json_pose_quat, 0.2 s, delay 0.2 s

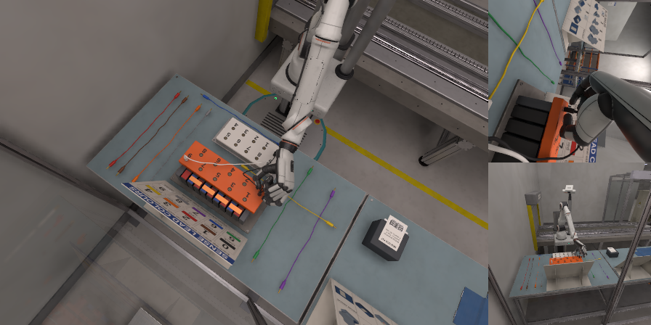R 685 126 140, 73 -42 -54, 52 85 5, 14, tips 24 42 154, 24 92 157, 9 62 103, -14 57 90, -31 56 81. Base. Camera 942 165 1113, -32 -14 -94, -54 84 5
{"arm": {"position": [0.685, 0.126, 0.140], "rotation": [0.468, 0.252, 0.840, -0.108], "gripper": 0.014, "thumb": [0.024, 0.042, 0.154], "index": [0.024, 0.092, 0.157], "middle": [0.009, 0.062, 0.103], "ring": [-0.014, 0.057, 0.090], "little": [-0.031, 0.056, 0.081]}, "base": [0.000, 0.000, 0.000]}

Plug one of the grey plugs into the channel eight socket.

{"arm": {"position": [0.679, 0.130, 0.145], "rotation": [0.471, 0.249, 0.840, -0.103], "gripper": 0.013, "thumb": [0.023, 0.042, 0.154], "index": [0.024, 0.091, 0.157], "middle": [0.008, 0.062, 0.105], "ring": [-0.014, 0.057, 0.093], "little": [-0.030, 0.056, 0.083]}}
